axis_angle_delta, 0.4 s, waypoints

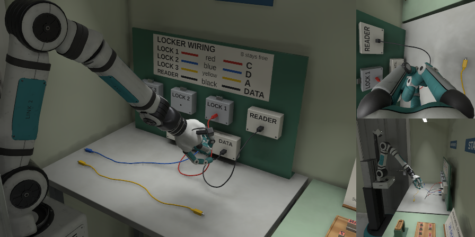R 592 -226 182, 60 -45 -66, -25 68 -69, 32, tips 0 20 121, -21 6 83, 16 22 147, -15 21 146, 11 14 100. Base. Camera -394 -711 788, 77 48 -41, 53 -85 1

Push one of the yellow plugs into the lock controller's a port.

position: -3.8 2.3 -4.0; rotation: -0.09 0.33 -0.94 18.0; gripper: 3.7; thumb: 0.0 0.7 -1.1; index: 0.1 0.0 0.9; middle: 0.0 0.0 0.0; ring: 0.0 0.1 0.0; little: 0.6 -0.4 -0.5
